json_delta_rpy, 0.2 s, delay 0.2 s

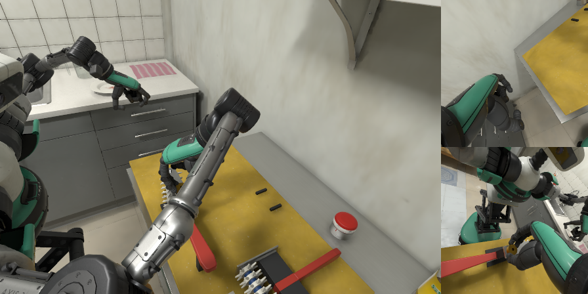R 427 -199 220, 0 0 -100, -77 64 0, 18, tips 15 28 124, 24 61 125, 6 62 125, -10 40 63, -21 39 56. L 418 219 209, 0 0 -100, -100 0 0, 28, tips 16 -17 107, 16 -77 107, 6 -44 74, -10 -40 66, -22 -39 60. Base. Camera 299 -564 613, 42 69 -59, 87 -49 6

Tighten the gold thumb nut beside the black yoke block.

{"right": {"position": {"x": 0.7, "y": 0.9, "z": -1.1}, "rotation": {"roll": -0.3, "pitch": 0.1, "yaw": -24.5}, "grip": 0.03, "thumb": {"thumb_x": 0.3, "thumb_y": 4.3, "thumb_z": -1.8}, "index": {"index_x": 0.0, "index_y": -1.7, "index_z": -0.2}, "middle": {"middle_x": -1.0, "middle_y": -1.3, "middle_z": -0.2}, "ring": {"ring_x": 0.1, "ring_y": -0.1, "ring_z": -1.7}, "little": {"little_x": -0.8, "little_y": -1.0, "little_z": -0.7}}}
